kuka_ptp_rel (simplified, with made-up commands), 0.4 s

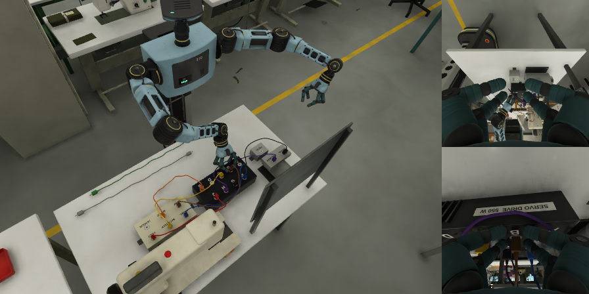R joints 84 11 -124 99 42 -66 26, 468 -24 76, 52 -5 -85, 10 100 0, 20, tips 19 -19 109, 19 18 108, -19 21 129, -19 -21 129. L joints 80 69 -83 52 -63 95 -17, 480 488 253, 0 -50 -87, 100 -1 1, 24, tips 19 20 109, 19 -20 109, -19 -21 131, -19 21 131. Torso joints 795. Base. Camera 954 -541 1306, -41 38 -83, 61 79 6

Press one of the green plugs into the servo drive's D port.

R: PTP_REL {A1 1.54, A2 0.75, A3 0.88, A4 2.00, A5 1.20, A6 -1.09, A7 -0.43}
R: GRIP(20.7)
R: SET_middle({middle_x 0.0, middle_y 0.3, middle_z 1.1})
R: SET_ring({ring_x 0.0, ring_y -1.1, ring_z 2.1})
L: GRIP(23.4)
